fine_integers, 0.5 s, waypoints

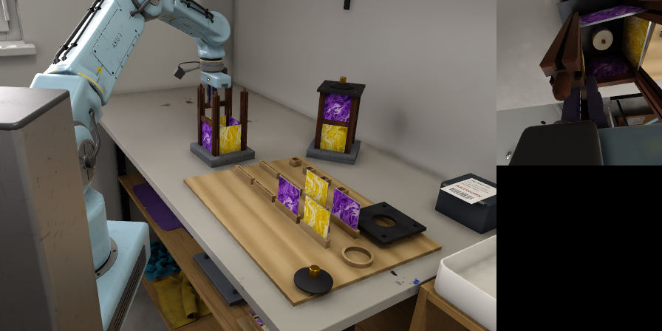R 700 -168 153, 0 0 -100, -83 -56 0, 9. Base. Camera -494 -298 504, 91 1 -42, 3 -100 3
70005,-16828,15291,-27693,14797,100,892,0,0,0

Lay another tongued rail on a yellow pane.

70097,-16809,12289,-27692,14804,65,3,-17,-9,4
